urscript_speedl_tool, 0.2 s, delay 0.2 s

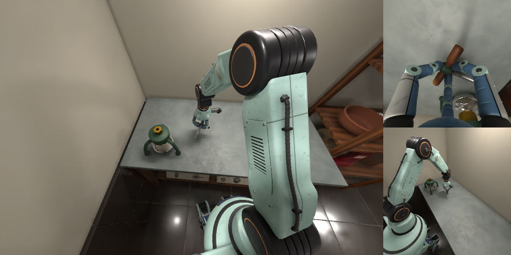R 58 620 456, 0 100 0, -43 0 -90, 19, tips 0 -18 146, 14 10 145, -13 10 145. Base. Camera 700, 0 82 57, 100 0 0

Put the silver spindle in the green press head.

speedl(in_tool([0.000, 0.002, -0.001, 0.00, 0.00, 0.00]), a=5)
rq_move(247)
set_thumb([0.000, -0.006, 0.004])
set_index([0.000, 0.000, 0.000])
set_middle([-0.004, -0.005, 0.000])
set_base([0.000, 0.000, 0.00])
